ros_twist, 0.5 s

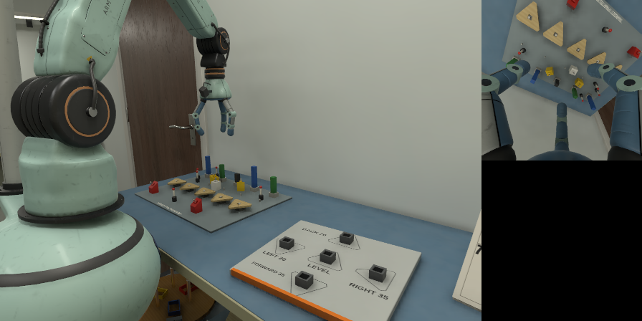R 437 150 222, -1 0 -100, -1 100 0, 86, tips 0 -57 146, 42 24 147, -42 24 147. Base. Camera -153 -591 348, 66 72 -23, 73 -68 -4

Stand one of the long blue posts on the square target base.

twist: {linear: {x: 0.173, y: -0.061, z: -0.130}, angular: {x: 0.00, y: 0.00, z: 0.02}}
gripper: {position: 0.046}
thumb: {thumb_x: 0.000, thumb_y: 0.035, thumb_z: 0.000}
index: {index_x: -0.029, index_y: -0.017, index_z: 0.000}
middle: {middle_x: 0.029, middle_y: -0.017, middle_z: 0.000}
cmd_vel: {linear: {x: 0.000, y: 0.000}, angular: {z: 0.000}}
